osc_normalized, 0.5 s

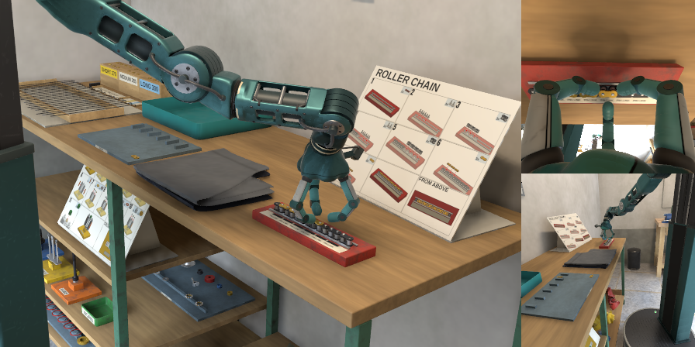R 275 -495 40, 0 0 -100, -78 -62 0, 30, tips 0 -23 137, 20 11 136, -21 12 137. Base. Camera -835 -966 551, 83 45 -33, 49 -87 3

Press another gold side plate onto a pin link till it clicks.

[0.001, 0.006, 0.111, 0.000, 0.000, 0.000, 0.61, 0.000, 0.000, 0.000, 0.000, 0.000, 0.000, 0.000, 0.000, 0.000, 0.000, 0.000, 0.000]
